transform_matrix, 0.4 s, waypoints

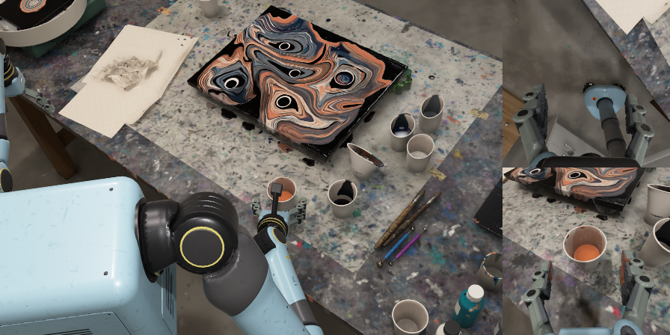R 353 -361 881, 80 -17 -57, -24 -97 -4, 93. L 615 241 1045, 0 0 -100, 0 -100 0, 104. Camera -434 -358 2124, 59 4 -81, -9 -99 -11
right matrix: 0.550 -0.239 0.800 0.353 -0.172 -0.970 -0.172 -0.361 0.818 -0.043 -0.574 0.881; gripper: 0.093
left matrix: 1.000 0.000 -0.002 0.615 0.000 -1.000 0.000 0.241 -0.002 0.000 -1.000 1.045; gripper: 0.104

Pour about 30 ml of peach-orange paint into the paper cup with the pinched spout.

right matrix: 0.548 -0.242 0.801 0.325 -0.170 -0.969 -0.177 -0.355 0.819 -0.039 -0.572 0.925; gripper: 0.094
left matrix: 1.000 0.000 -0.001 0.615 0.000 -1.000 0.001 0.241 -0.001 -0.001 -1.000 1.045
